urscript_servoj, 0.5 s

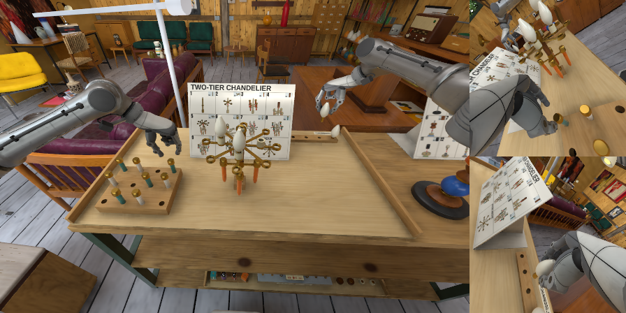R joints 87 54 -76 52 117 -62 -36, 830 -343 980, 1 0 -100, 68 73 0, 25, tips 15 29 134, 27 71 136, 7 69 135, -11 45 61. L joints 49 68 -34 116 101 -71 -22, 582 245 938, 0 0 -100, -26 97 0, 21, tips 14 -25 135, 16 -78 136, 7 -47 80, -11 -44 71. Torso joints 629. Base. Camera 140 4 1334, 74 3 -68, 4 -100 0
servoj([1.5113, 0.9412, -1.3199, 0.9017, 2.0480, -1.0777, -0.6365]) # right
rq_move(193) # right
set_thumb([0.015, 0.029, 0.134]) # right
set_index([0.027, 0.071, 0.136]) # right
set_middle([0.007, 0.069, 0.135]) # right
set_ring([-0.011, 0.045, 0.061]) # right
servoj([0.8617, 1.1943, -0.5927, 2.0234, 1.7591, -1.2459, -0.3883]) # left
rq_move(203) # left
set_thumb([0.014, -0.025, 0.135]) # left
set_index([0.016, -0.078, 0.136]) # left
set_middle([0.007, -0.047, 0.080]) # left
set_ring([-0.011, -0.044, 0.071]) # left
set_torso([0.629])
set_base([0.000, 0.000, 0.0000])

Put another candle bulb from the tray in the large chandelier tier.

servoj([1.5794, 0.9890, -1.2571, 1.1749, 2.1256, -1.2098, -0.7025]) # right
rq_move(229) # right
set_thumb([0.016, 0.050, 0.128]) # right
set_index([0.024, 0.059, 0.132]) # right
set_middle([0.006, 0.060, 0.132]) # right
set_ring([-0.011, 0.046, 0.060]) # right
servoj([0.8609, 1.1941, -0.5927, 2.0231, 1.7588, -1.2452, -0.3891]) # left
set_index([0.016, -0.077, 0.136]) # left
set_middle([0.007, -0.047, 0.079]) # left
set_base([0.000, 0.000, -0.0001])
